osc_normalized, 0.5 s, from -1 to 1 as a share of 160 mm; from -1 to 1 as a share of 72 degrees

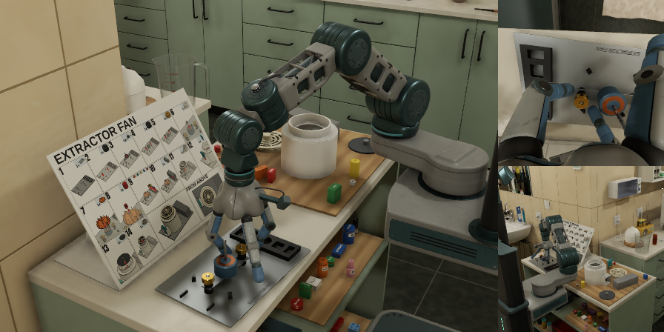R 380 411 50, 0 0 -100, 68 73 0, 39, tips 0 -28 158, 124 0 138, 0 30 158, -124 0 138. Base. Camera -175 1287 797, 46 -75 -47, -86 -51 -1

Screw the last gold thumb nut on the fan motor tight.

[0.000, 0.000, 0.000, 0.000, 0.000, 0.000, 0.76, 0.000, 0.049, 0.000, 0.032, 0.000, -0.032, 0.000, -0.076, -0.004, -0.029, 0.000, -0.026, 0.000, 0.000, 0.000]
